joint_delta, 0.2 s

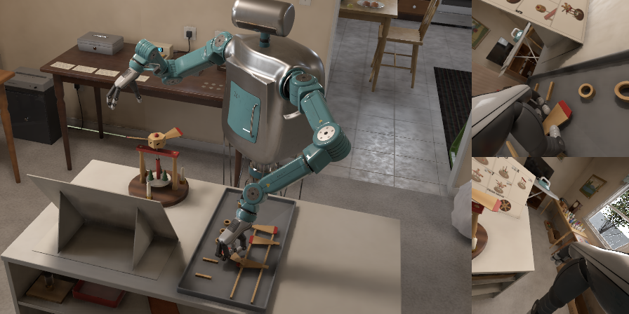R joints 41 44 -16 121 43 -102 33, 484 -295 230, 0 0 -100, 100 0 0, 96, tips 15 -12 123, 21 106 124, 4 106 125. L joints 86 71 -118 96 40 -37 60, 468 461 13, -9 16 -98, -99 -8 8, 16, tips 17 -25 106, 17 -67 108, 6 -44 66. Torso joints 355. Base. Camera 1205 1465 1157, -50 -69 -53, -83 56 6

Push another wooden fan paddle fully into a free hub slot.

L513510503512515488482496t500499499i501504499m500500498 B500500500
